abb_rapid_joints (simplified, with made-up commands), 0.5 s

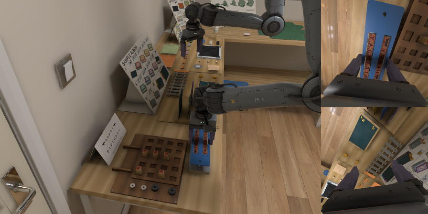R joints -15 4 -1 117 15 -102 32, 340 -272 210, 0 0 -100, 71 71 0, 94. L joints -21 20 -17 99 -35 -69 -31, 242 214 53, 0 0 -100, 100 4 0, 69. Torso joints 771. Base. Camera 238 953 735, 18 -79 -58, -98 -20 -2
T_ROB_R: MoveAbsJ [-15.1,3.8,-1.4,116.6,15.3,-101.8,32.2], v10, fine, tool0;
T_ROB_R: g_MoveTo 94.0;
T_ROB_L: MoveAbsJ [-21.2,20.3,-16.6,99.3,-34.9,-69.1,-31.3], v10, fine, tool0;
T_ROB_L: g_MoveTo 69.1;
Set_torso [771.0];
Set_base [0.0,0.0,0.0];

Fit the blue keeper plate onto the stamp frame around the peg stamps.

T_ROB_L: MoveAbsJ [-20.6,20.8,-17.9,98.2,-33.5,-68.2,-31.5], v20, fine, tool0;
T_ROB_L: g_MoveTo 59.1;
Set_base [-0.1,0.0,0.0];
